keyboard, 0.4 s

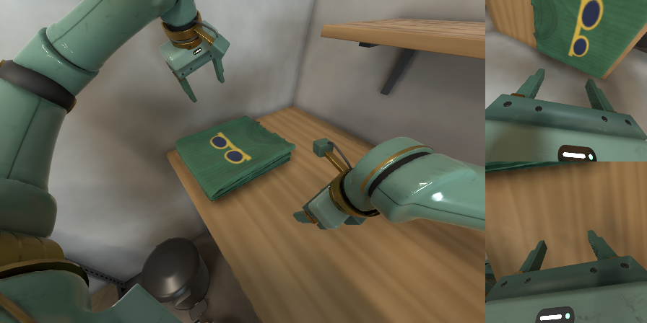R 159 327 199, -6 91 41, 80 -20 57, 80. L -93 155 438, 9 90 44, -77 34 -55, 80. Base. Head 28 44. Camera 422, 0 69 72, 100 0 0

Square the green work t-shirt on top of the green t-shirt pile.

esc
